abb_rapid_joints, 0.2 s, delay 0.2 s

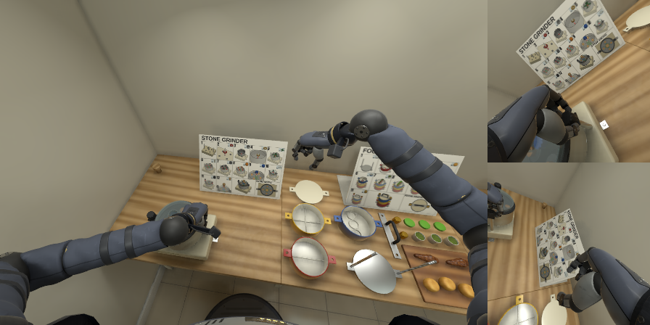R joints 47 51 -42 109 70 -71 -2, 531 -200 377, 0 0 -100, 70 71 0, 27, tips 14 18 124, 15 75 126, 6 44 74, -10 40 66, -22 39 60. L joints 30 49 -75 121 5 -67 72, 408 150 172, 1 0 -100, -99 14 -1, 13, tips 17 -29 124, 15 -68 125, 7 -45 70, -10 -42 62, -22 -40 56. Torso joints 921. Base. Head 0 49. Camera 128 0 830, 66 0 -75, 0 -100 0
T_ROB_R: MoveAbsJ [46.8,51.2,-42.4,108.8,69.9,-71.1,-2.2], vmax, fine, tool0;
T_ROB_R: g_MoveTo 26.7;
T_ROB_R: Set_thumb [14.3,17.8,124.0];
T_ROB_R: Set_index [15.0,75.4,125.6];
T_ROB_R: Set_middle [6.1,43.5,74.2];
T_ROB_R: Set_ring [-9.8,40.2,65.6];
T_ROB_R: Set_little [-21.5,39.5,59.7];
T_ROB_L: MoveAbsJ [29.6,49.0,-74.6,121.1,5.4,-67.2,71.8], vmax, fine, tool0;
T_ROB_L: g_MoveTo 12.8;
T_ROB_L: Set_thumb [17.2,-28.5,124.0];
T_ROB_L: Set_index [15.1,-67.8,125.0];
T_ROB_L: Set_middle [6.9,-44.8,69.7];
T_ROB_L: Set_ring [-9.8,-41.8,62.4];
T_ROB_L: Set_little [-21.7,-40.4,56.1];
Set_torso [921.2];
Set_base [0.0,0.0,0.0];
Set_head [0.1,48.7];

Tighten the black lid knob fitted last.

T_ROB_R: MoveAbsJ [46.9,51.1,-42.5,108.7,69.8,-71.2,-2.2], vmax, fine, tool0;
T_ROB_R: g_MoveTo 27.1;
T_ROB_R: Set_thumb [13.6,17.0,124.0];
T_ROB_R: Set_index [14.9,75.1,125.6];
T_ROB_R: Set_middle [6.0,43.7,74.4];
T_ROB_R: Set_ring [-9.8,40.0,65.3];
T_ROB_R: Set_little [-21.8,39.6,59.1];
T_ROB_L: MoveAbsJ [29.6,49.1,-74.6,121.1,5.5,-67.1,71.8], vmax, fine, tool0;
T_ROB_L: g_MoveTo 0.0;
T_ROB_L: Set_thumb [13.4,-43.2,120.0];
T_ROB_L: Set_index [17.1,-52.9,122.0];
T_ROB_L: Set_middle [6.9,-44.8,69.0];
T_ROB_L: Set_ring [-9.8,-41.8,62.5];
T_ROB_L: Set_little [-21.6,-40.4,56.1];
Set_head [-0.1,48.6];
